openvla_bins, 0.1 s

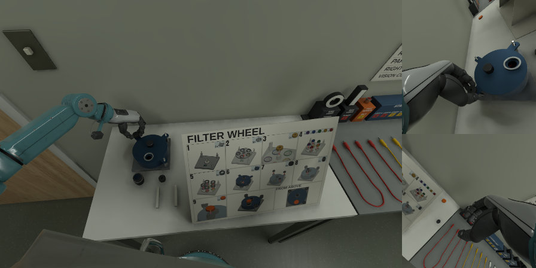R 507 -35 377, 0 61 79, -21 -77 60, 34, tips 15 22 125, 24 72 125, 6 71 125. L -249 0 696, -1 62 79, -80 47 -38, 17, tips 15 -29 124, 23 -61 125, 6 -61 125. Base. Head 10 52. Camera 619, 0 -61 -79

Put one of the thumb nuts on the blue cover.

128 128 128 128 128 128 92 128 128 128 128 128 128 128 128 128 128 128 128 128 152 159 5 128 128 128 128 128 128 128 128 128 128 128 128 128 128
